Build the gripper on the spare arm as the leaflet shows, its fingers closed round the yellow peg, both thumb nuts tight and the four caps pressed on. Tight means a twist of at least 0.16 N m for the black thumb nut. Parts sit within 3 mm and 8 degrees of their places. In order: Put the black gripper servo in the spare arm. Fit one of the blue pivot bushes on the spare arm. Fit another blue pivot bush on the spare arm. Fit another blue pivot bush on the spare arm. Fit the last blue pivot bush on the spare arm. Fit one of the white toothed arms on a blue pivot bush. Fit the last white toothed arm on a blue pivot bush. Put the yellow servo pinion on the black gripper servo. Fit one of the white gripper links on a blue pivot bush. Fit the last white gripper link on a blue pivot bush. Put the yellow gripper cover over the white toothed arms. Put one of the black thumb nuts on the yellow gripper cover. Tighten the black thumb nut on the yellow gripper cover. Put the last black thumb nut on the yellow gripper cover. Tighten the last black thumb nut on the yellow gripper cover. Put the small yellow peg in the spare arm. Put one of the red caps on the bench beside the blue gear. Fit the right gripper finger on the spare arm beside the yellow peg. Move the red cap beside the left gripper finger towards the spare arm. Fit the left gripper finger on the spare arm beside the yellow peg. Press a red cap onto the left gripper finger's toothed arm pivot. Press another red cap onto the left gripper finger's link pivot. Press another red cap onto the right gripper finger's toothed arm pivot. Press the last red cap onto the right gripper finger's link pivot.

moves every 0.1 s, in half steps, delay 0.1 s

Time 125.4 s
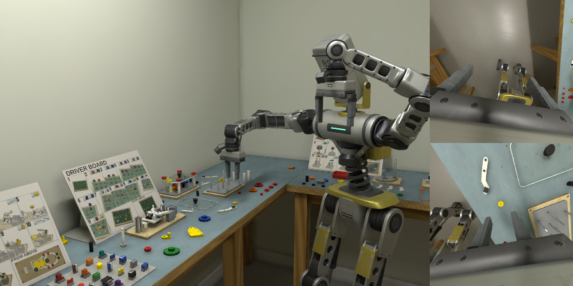C511 R521633692500600500425500566039e562574752 L590552551500600500449500586110e652530536

L499502496
hold
hold
hold
hold
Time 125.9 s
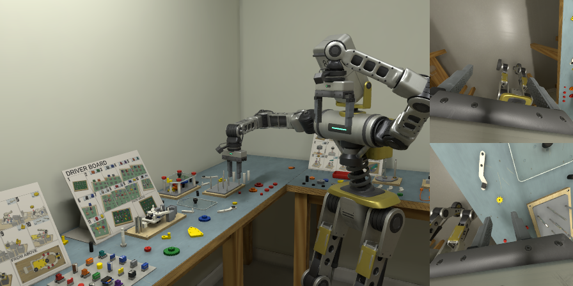C511 R521633692500600500425500566039e561574751 L590552550500600500449500586110e652530535

hold
R501514498
R499532496500498500500
R498556493500496500500
R498574493500494500500
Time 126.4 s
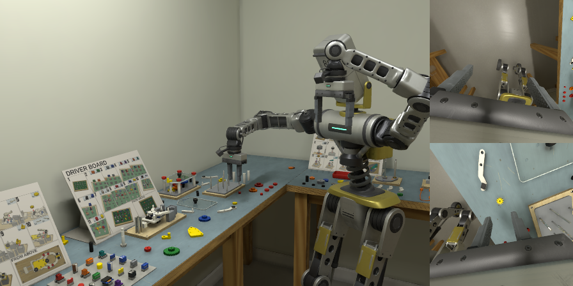C511 R521640691500600500424500565039e561576751 L590552550500600500449500586110e653530535

R500572494500494500500
R499560496500496500500
R501542498
R500526500499498502500
R500512500
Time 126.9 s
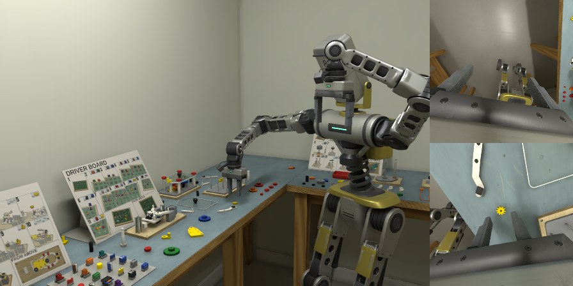C511 R520655690500600500422500562039e559581748 L590552550500600500449500586110e653530535

hold
R500500500
hold
R500502500
R500510500
R501522498
R500532500499500498500
